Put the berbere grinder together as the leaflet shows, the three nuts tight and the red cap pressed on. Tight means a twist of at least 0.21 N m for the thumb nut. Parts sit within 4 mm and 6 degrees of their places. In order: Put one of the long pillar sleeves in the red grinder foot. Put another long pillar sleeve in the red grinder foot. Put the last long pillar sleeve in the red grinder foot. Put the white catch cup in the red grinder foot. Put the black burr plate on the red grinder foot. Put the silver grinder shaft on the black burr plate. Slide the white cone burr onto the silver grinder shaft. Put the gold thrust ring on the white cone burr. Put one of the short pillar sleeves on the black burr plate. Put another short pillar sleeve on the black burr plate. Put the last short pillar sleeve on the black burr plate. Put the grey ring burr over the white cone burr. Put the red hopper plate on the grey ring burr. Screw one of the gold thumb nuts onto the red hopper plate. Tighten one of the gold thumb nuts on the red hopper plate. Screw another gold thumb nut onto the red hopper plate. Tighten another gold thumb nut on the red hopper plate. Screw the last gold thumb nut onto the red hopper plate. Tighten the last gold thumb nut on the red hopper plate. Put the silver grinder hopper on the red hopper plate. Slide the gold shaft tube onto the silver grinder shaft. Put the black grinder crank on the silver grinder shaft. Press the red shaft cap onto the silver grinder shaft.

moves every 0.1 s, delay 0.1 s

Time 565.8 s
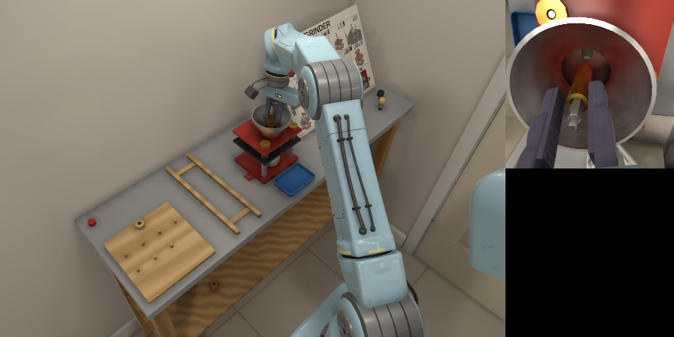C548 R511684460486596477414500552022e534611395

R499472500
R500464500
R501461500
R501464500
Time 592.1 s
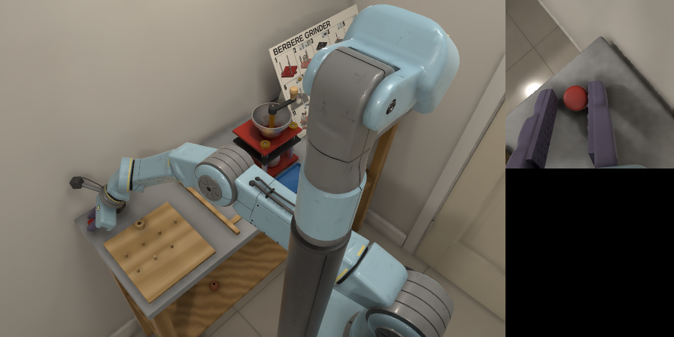C548 R390727405431571484477500597027e487650378

hold
hold
hold
hold
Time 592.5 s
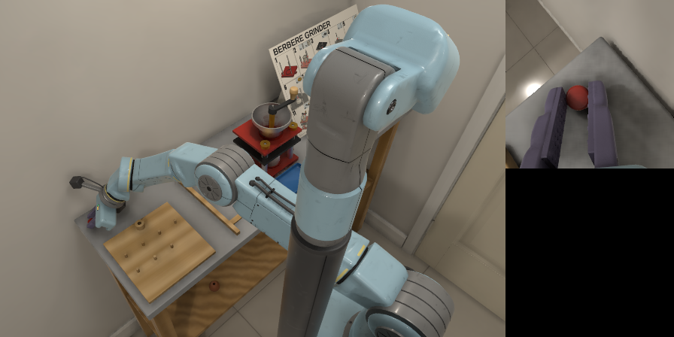C548 R390727405431571484477500597019e487650378

hold
hold
hold
R500491500
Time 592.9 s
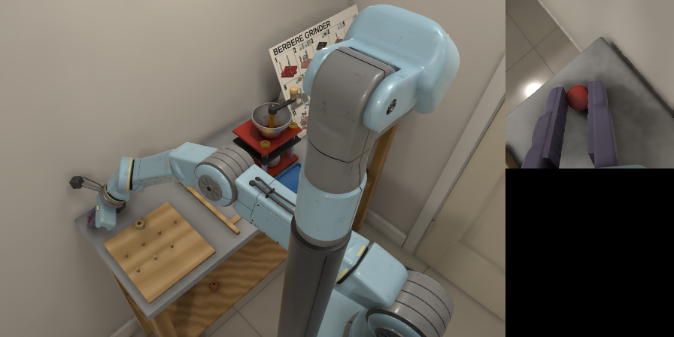C548 R390727405431571484477500597018e487650378

R502481501
R513475504
R525475509
R536474515
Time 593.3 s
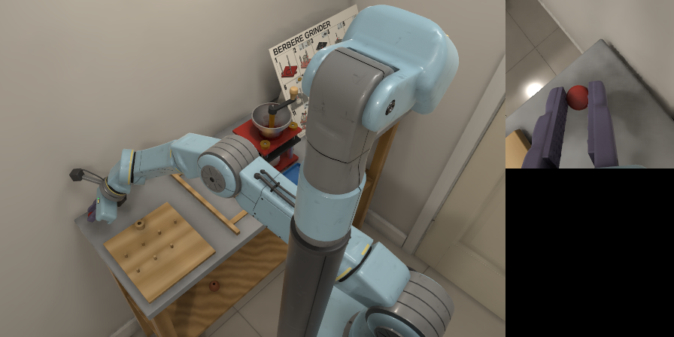C548 R394719406431571484477500597018e489643378

R541476517
R543477519
R544478520
R544478520
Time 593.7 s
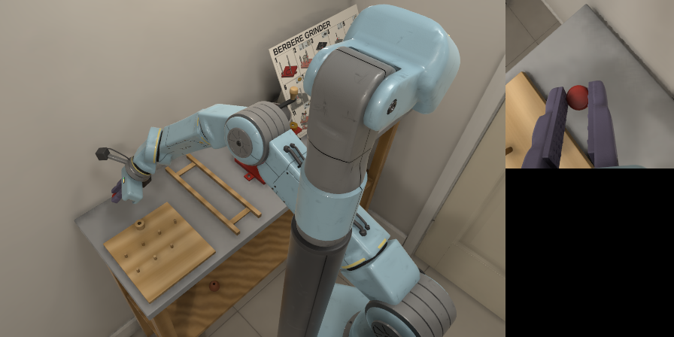C548 R412708414431571484477500597018e502628384

R544478520
R544479520
R545479521
R545480521
